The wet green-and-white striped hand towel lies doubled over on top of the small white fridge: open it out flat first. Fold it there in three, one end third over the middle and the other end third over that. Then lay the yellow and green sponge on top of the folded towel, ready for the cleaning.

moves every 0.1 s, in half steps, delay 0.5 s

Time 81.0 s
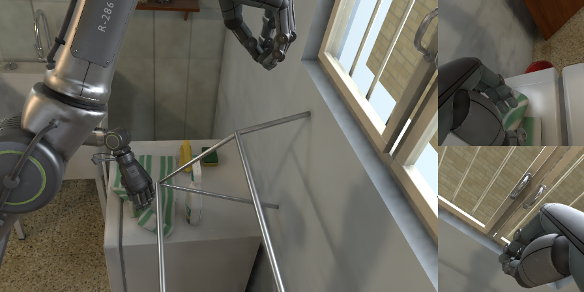C543 R520569379527596504595472514000t518554646i527561650m505559648r485561645l467563630e444592335 L452782474505600499443504582033t518470648i525419649m505419649r485418645l468415630e354741511

L499502494502548504500
L499500494502536504500
hold
hold
hold
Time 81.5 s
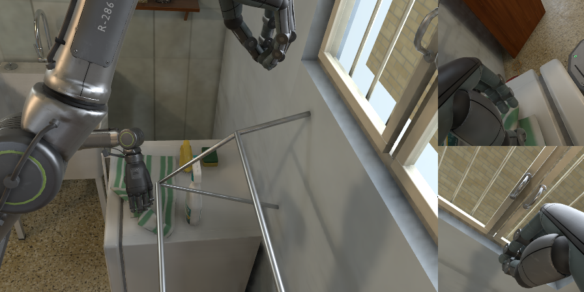C543 R520569379527596504595472514000t518554646i527561650m505559648r485561645l467563630e444592335 L451783474502600499475502597033t518470648i525419649m505419649r485418645l468415630e366746508

hold
hold
L497518494
L497538490
L497550488
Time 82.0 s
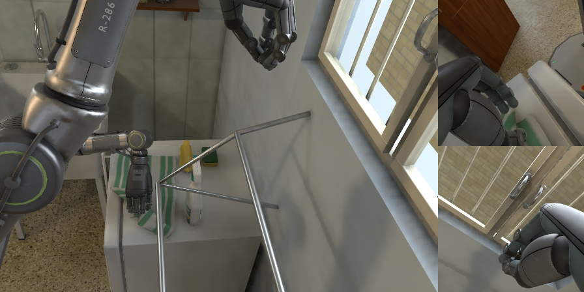C543 R521569379527596504595473514000t518554646i527561650m505559648r485561645l467563630e444592335 L451783473500600499495501600033t518470648i525419649m505419649r485418645l468415630e374749504

L497546490
L497538494
L498532496
L498522498
hold
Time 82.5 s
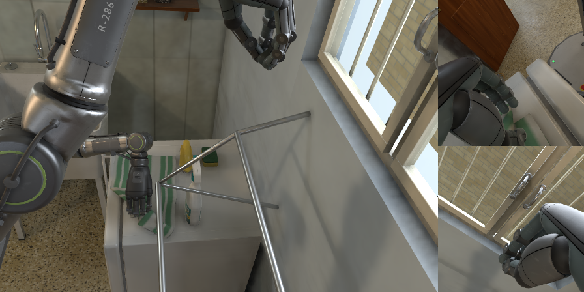C543 R520569379527596504595473514000t518554646i527561650m505559648r485561645l467563630e444592335 L451787473500600500494500600033t518470648i525419649m505419649r485418645l468415630e374751503

hold
hold
Lt501500501
hold
Lt500498500i500503500m500503500r500504500l500503500
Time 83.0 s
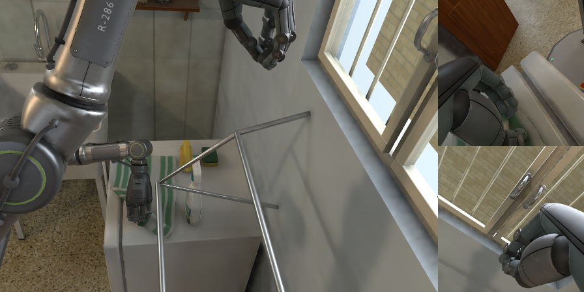C543 R520569379527596504595472514000t518554646i527561650m505559648r485561645l467563630e444592335 L451794472500600500495500600033t518470648i525419649m505419649r485418645l468415630e373756498

Lt500495500i500504500m500505500r500506500l500505500
Li500504500
Li500504500m500505500r500506500l500505500
Lt500496500i500504500m500504500r500506500l500505500
Lt500496500i500504500m500504500r500506500l500505500
L498502498500500500500t500496500i500505500m500504500r500506500l500505500
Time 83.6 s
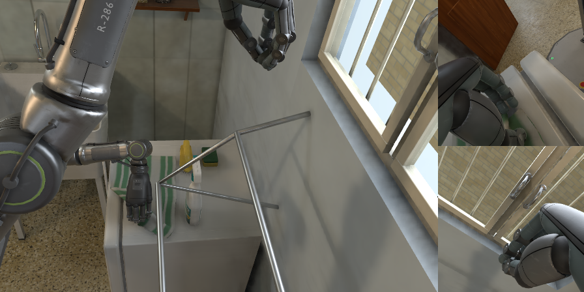C543 R520569379527596504595472514000t518554646i527561650m505559648r485561645l467563630e444592336 L451794472500600500495500600032t518470648i525419649m505419649r485419645l468416630e373756498

Lt500496500i500505500m500504501r500506500l500505500
Lt500495500i500505500m500503501r500506499l500505500
L498502498i500505500m500504501r500506499l500505500
Lt500495500i500505500m500504500r500506500l500505500
Lt500495500i500505500m500505500r500505500l500505500
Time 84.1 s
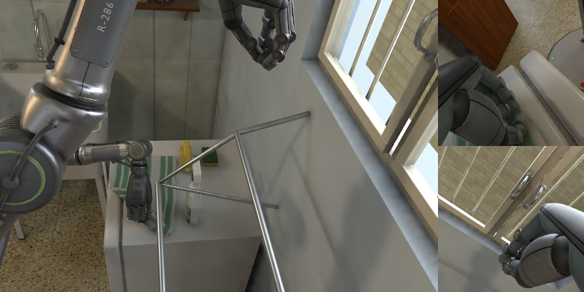C543 R520569379527596504595473514000t518554646i527561650m505559648r485561645l467563630e444592335 L451794472500600500495500600019t518464648i525426649m505427648r485428645l467424630e373756498

Lt500494500i500505500m500504500r500505500l500505500
Lt500494500i500506500m500504501r500505499l500505500
L493496493498500500500t500498499i500506499m500505500l500505500
L487486485494500501500i500507498m500505500
L478476476490500501500t500490497m500502499
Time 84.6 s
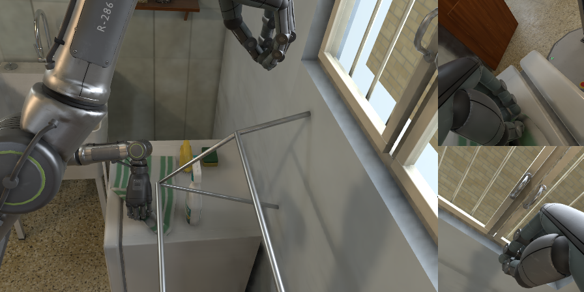C543 R520569379527596504595472514000t518554646i527561650m505559648r485561645l467563630e444592335 L451794472500600500495500600007t518459648i525433649m505434649r485436645l467432630e373756498

L471468468488500499500t501478494i499510497m500503498
L465468463490498499500t503468488i498515494m501505496
L456476460492496499500t503466486i498518492m501507496
L452486454492494501500i498519492
L446492450492492501500
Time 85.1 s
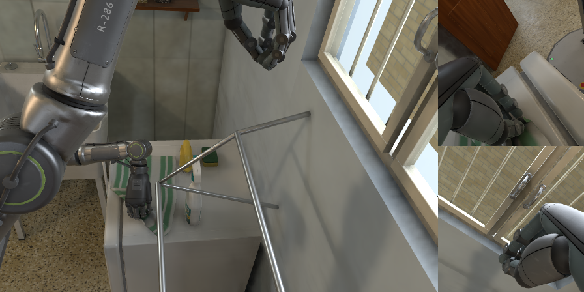C543 R520569379527596504595473514000t518554646i527561650m505559648r485561645l467563630e444592335 L451794471500600499495501600002t518459649i525439650m505440649r485442645l467439630e373756498

L445498448494492501500
L445502448498492500500
L450508450500492500500
L454514452504492500500
L463516461504494500500
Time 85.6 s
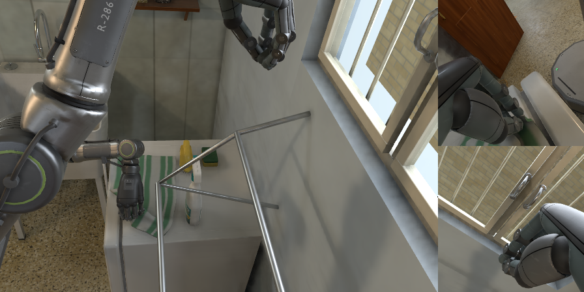C543 R520569379527596504595473514000t518554646i527561650m505559648r485561645l467563630e444592335 L444789464501600493493507600000t518454648i528438650m505439649r485442644l467440630e365754500

hold
L489504489
hold
hold
hold
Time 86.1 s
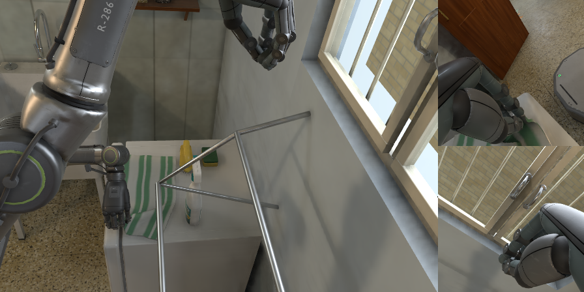C543 R520569379527596504595473514000t518554646i527561650m505559648r485561645l467563630e444592335 L434790454501600492487508599000t518453648i528438650m505439649r485443644l467440630e354757497

Li495518492
Lt502480492i497509496m500500498r499493501l499494501
Lt501502498i499490501m500489500r500484501l499486501
Lt502519500i502481499m500484500r500479501l500477501
Lt501523500i500481499m500479500r500478501l500483500
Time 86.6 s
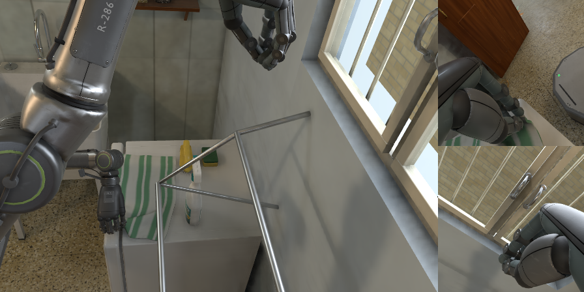C543 R521569379527596504595473514000t518554646i527561650m505559648r485561645l467563630e444592335 L431792452501600493486507599000t518453648i528438650m505439649r485443644l467440630e351758495

Lt500520501i499484499m500486500r500487499l501492499
Lt500507500i500494499m500492500r500493499l501493499
hold
Li500501500
hold
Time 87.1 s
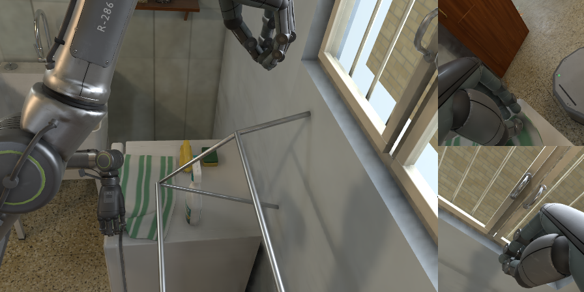C543 R520569379527596504595473514000t518554646i527561650m505559648r485561645l467563630e444592335 L431791452501600493486507599017t518461647i525425650m505427649r485425645l466422631e351758495

hold
hold
L497498494
L498500482498500500500
L499500468
L500498458496500500500
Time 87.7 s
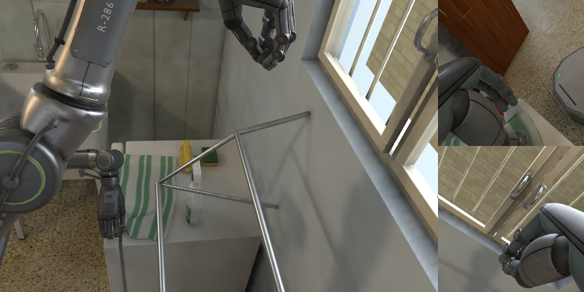C543 R520569379527596504595473514000t518554646i527561650m505559648r485561645l467563630e444592335 L431791452501600493486507599040t518474648i525416649m505415649r485415645l467412630e351758495

L502492456494500499500
L505474465492496499500
L508454479490492499500
L522444494490488497500
L539448505490482497500
L569462514490474497500
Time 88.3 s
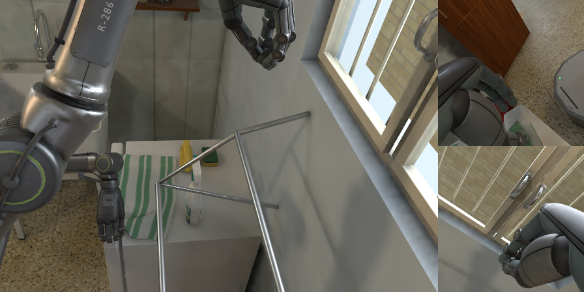C543 R520569379527596504595473514000t518554646i527561650m505559648r485561645l467563630e444592335 L431792447501600491486509599040t518474648i525416649m505415649r485415645l467412630e352761492

L594478520490468497500
L612488523490464497500
L620494524492462495500
L623498526492460495500
L617500526494462495500
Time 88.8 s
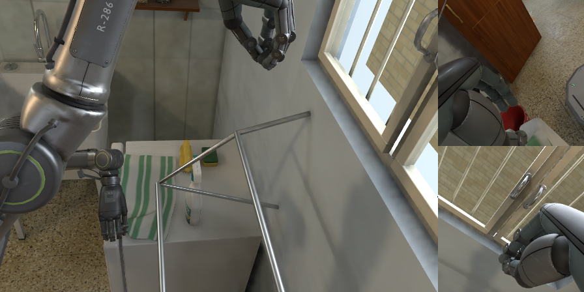C543 R520569379527596504595472514000t518554646i527561650m505559648r485561645l467563630e444592335 L435783444503599485479515597040t518474648i525416649m505415649r485415645l467412630e354759495

L584500519496472496500
hold
hold
L502498500
hold
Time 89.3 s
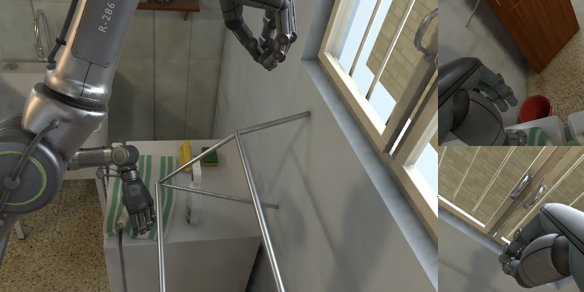C543 R521569379527596504595473514000t518554646i527561650m505559648r485561645l467563630e444592335 L458782449509597480456522587040t518474648i525416649m505415649r485415645l467412630e365759495

hold
L502522498
L506544496
L505556494
L503548494
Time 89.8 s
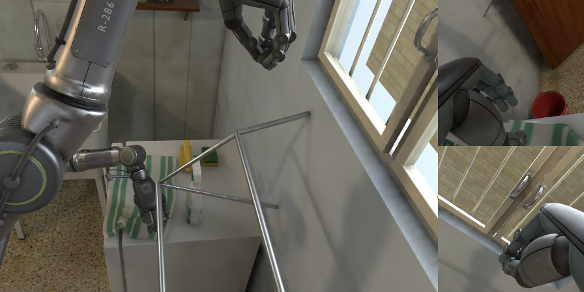C543 R520569379527596504595473514000t518554646i527561650m505559648r485561645l467563630e444592335 L467782451512597479448524582040t518474648i525416649m505415649r485415645l467412630e371760494

L508534495500498498500
L515522493500496498500
L531512491500492500500
L543504490500490500500
L549500490502488500500
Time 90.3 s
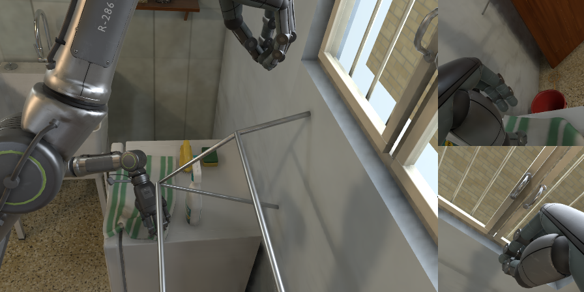C543 R521569379527596504595473514000t518554646i527561650m505559648r485561645l467563630e444592335 L468788451512597479448524582040t518474648i525416649m505415649r485415645l467412630e371763491

L549498492502490500500
L548498496502490500500
L546496500500492500500
L538490503500494498500t499499501
L530480501500496498500
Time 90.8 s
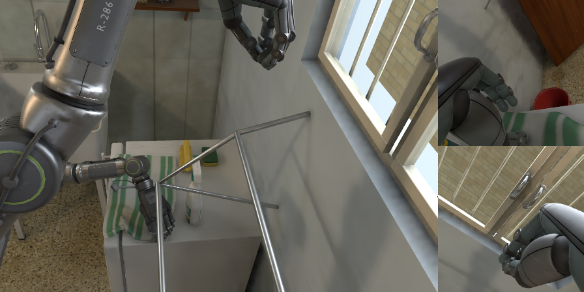C543 R520569379527596504595472514000t518554646i527561650m505559648r485561645l467563630e444592335 L473792450513597479445524580040t518473648i525416649m505415649r485415645l467412630e373766486

L516466501
L504454498
L486454497504510502500t500500499
L468462499508522503500
L454474498512534505500
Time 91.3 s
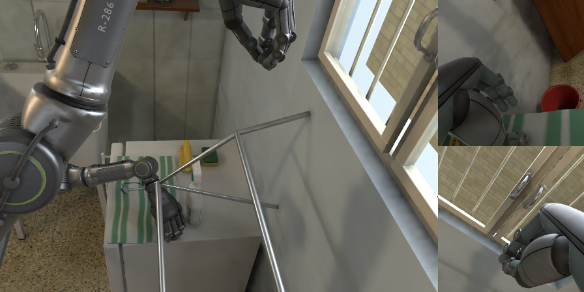C543 R521569379527596504595473514000t518554646i527561650m505559648r485561645l467563630e444592336 L483792450514597481441524577040t518473648i525416649m505415649r485415645l467412630e381767482

L444484497515542507500
L438490497517546509500
L434492498517546509500
L432492500517546509500
L436492499517544509500
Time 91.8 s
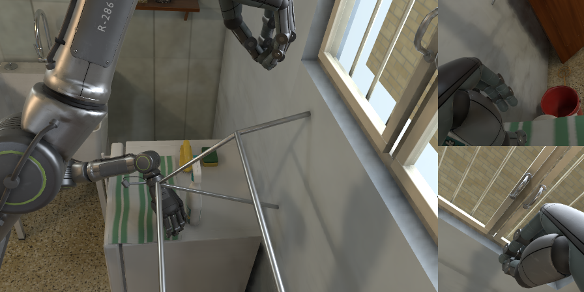C543 R520569379527596504595472514000t518554646i527561650m505559648r485561645l467563630e444592336 L481785450513598482445522581039t517472648i525416649m505415649r485415645l467412630e384765486

L454492500511534507500
L474494498
hold
hold
hold
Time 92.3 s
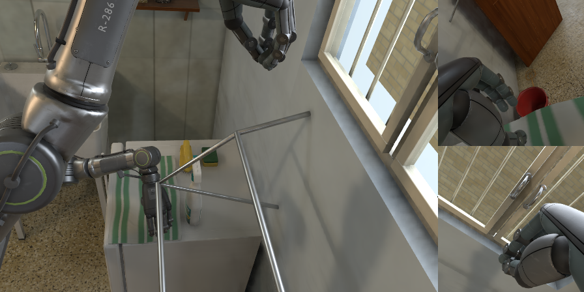C543 R521569379527596504595473514000t518554646i527561650m505559648r485561645l467563630e444592335 L469783450504600491471510595039t517473648i525416649m505415649r485415645l467412630e386763488

hold
L497522486504504500500
L496542478504506500500
L494554476504506500500
L495550484
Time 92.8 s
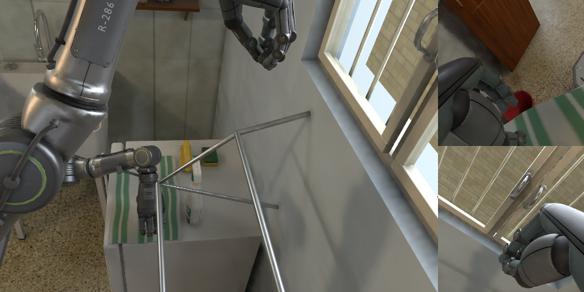C543 R521569379527596504595473514000t518554646i527561650m505559648r485561645l467563630e444592335 L464782451501600494483506598039t517473648i525416649m505415649r485415645l467412630e388762488

L495540492502502500500
L496534496
L498520496
hold
hold
hold
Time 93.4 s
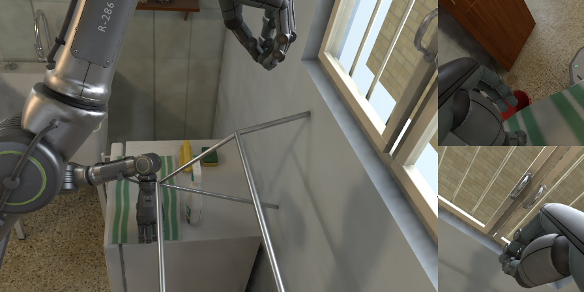C543 R521569379527596504595473514000t518554646i527561650m505559648r485561645l467563630e444592335 L464790448501600496485504599039t517473648i525416649m505415649r485415645l467412630e387767481

Lt501500501
hold
L498500500t501498500i500504500m500503500r500504500l500503500
L498502504t500494500i500505500m500504500r500505500l500504500
L499502506i500506500m500504500r500505500l500504500
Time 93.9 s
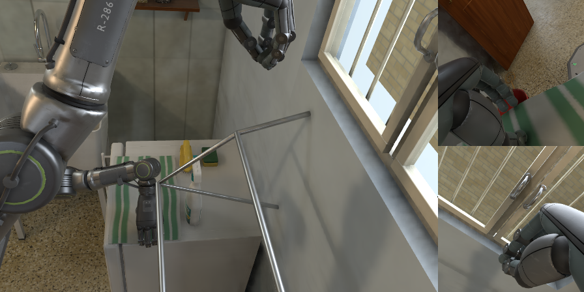C543 R520569379527596504595472514000t518554646i527561650m505559648r485561645l467563630e444592336 L464794448501600497486503599039t517473648i525416649m505415649r485415645l467412630e386769479

L497500506i500506500m500504500r500505500l500505500
L497500506t500495500i500506500m500504500r500505500l500505500
L497500506t500495500i500506500m500504500r500505500l500505500
L497500506t500495500i500506500m500504500r500505500l500506500
L497500506t500495500i500506500m500504500r500505500l500506500
L497500506t500495500i500506500m500504501r500505500l500506500
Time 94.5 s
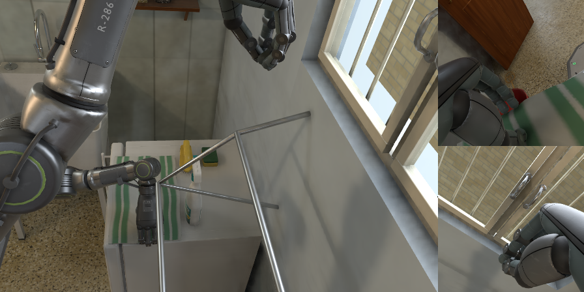C543 R520569379527596504595473514000t518554646i527561650m505559648r485561645l467563630e444592336 L464794448501600497486503599032t518470648i525421649m505419649r485419645l467416630e386768479

L497500508t500495500i500506500m500504501r500505500l500506500
L497500508t500495500i500506500m500505500r500505500l500506500
L497500508t500495500i500507500m500506500r500505500l500506500
Lt500495500i500507499m500506499r500505500l501506500
Lt500495500i500508498m500506500r500505500l501506500
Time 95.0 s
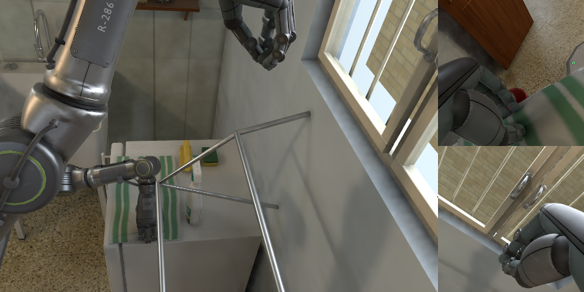C543 R520569379527596504595473514000t518554646i527561650m505559648r485561645l467563630e444592336 L463794450501600497486503599018t518463648i525430650m505425649r485427645l467424630e385768481

L498500500t500494500i500505499m500506500r500506500l500506500
Lt500498500m500505500r500506500l500505500
L497494508494500499500t500499499m500507499r501505500
L494480525484500497500m500507499
L491468541474500496500t502483495i499510496m500504497
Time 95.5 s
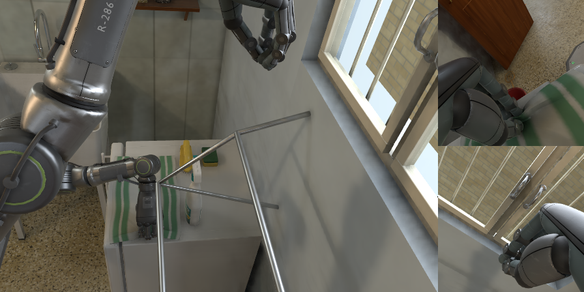C543 R520569379527596504595473514000t518554646i527561650m505559648r485561645l467563630e444592336 L463794452501600497486503599004t518456648i525436651m505432650r485434645l467434630e385767483

L490458549465500495500t503471490i498515494m501505496
L490456551463498495500t504463485i498519492m501507494
L488458553463498495500
L489466557467498495500m500508496
L489474563474498496500
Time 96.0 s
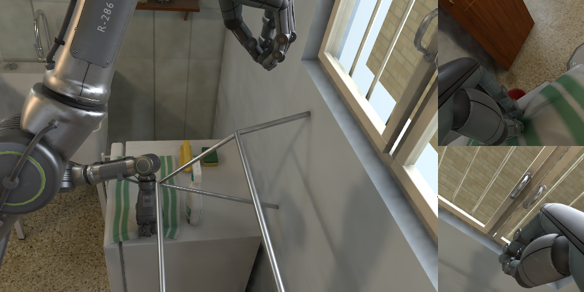C543 R521569379527596504595473514000t518554646i527561650m505559648r485561645l467563630e444592336 L463793453501600494486506599002t517458649i525438650m505439650r485442645l467440630e384765485

L490484569480498496500
L488492573484498497500
L489498561
L491500539494500499500
L495498516
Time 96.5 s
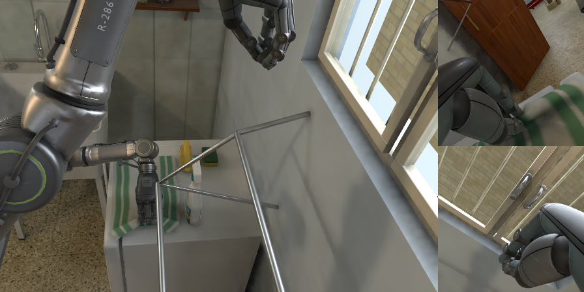C543 R520569379527596504595472514000t518554646i527561650m505559648r485561645l467563630e444592335 L461785462504596471486530594000t518456649i526438650m505439649r486442645l467440630e378755498

hold
hold
hold
hold
hold
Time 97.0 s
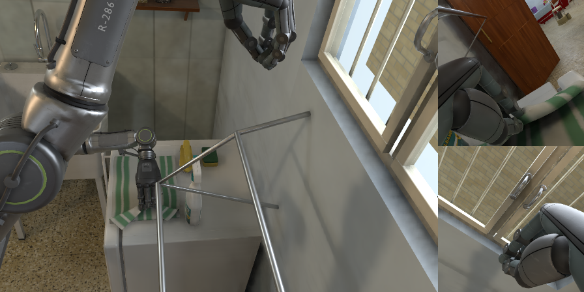C543 R520569379527596504595473514000t518554646i527561650m505559648r485561645l467563630e444592335 L460784475506591460486541590000t517456649i526438650m504439649r486443645l467440630e376749504

hold
hold
hold
hold
hold
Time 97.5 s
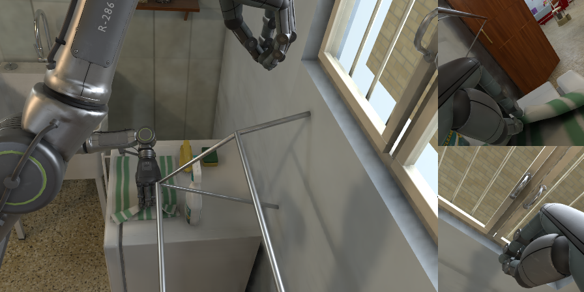C543 R521569379527596504595473514000t518554646i527561650m505559648r485561645l467563630e444592335 L460784476507591460486541590000t517455649i526438650m504439649r486443645l467440630e376748505

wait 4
L494502525502500500500
L490506553504498502500
L487508577506498501500
L485508586506498501500
L485510586508498501500
L487512581510498501500
L488514573514498503500
L489516563518500502500
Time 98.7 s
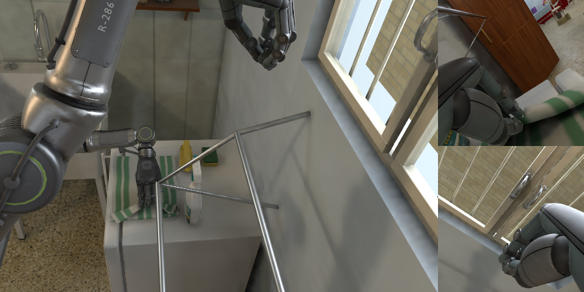C543 R521569379527596504595473514000t518554646i527561650m505559648r485561645l467563630e444592335 L459784479506592460486540590000t517455649i526439650m504439649r486443645l467440630e376747506

L491520555520500502500
L492520549520500502500
L493514535
hold
L496500504504500502500
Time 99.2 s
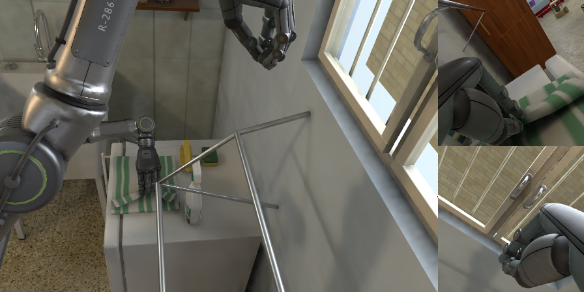C543 R520569379527596504595473514000t518554646i527561650m505559648r485561645l467563630e444592335 L457787496506594465484535592000t517456649i526439650m504439649r486443645l467440630e377741510

hold
hold
hold
hold
hold
